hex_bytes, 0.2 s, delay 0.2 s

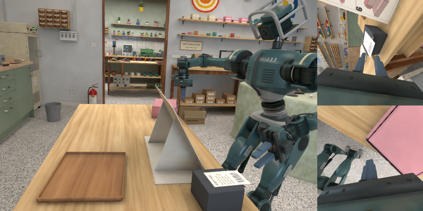R 171 312 1466, 4 99 -9, -79 9 61, 0. L 327 330 676, -79 41 -46, 41 91 10, 26. Base. Camera 1244, 1 24 97, 100 -5 0

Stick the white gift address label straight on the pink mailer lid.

800800800800800800FF280080C91F800800800C27800800800
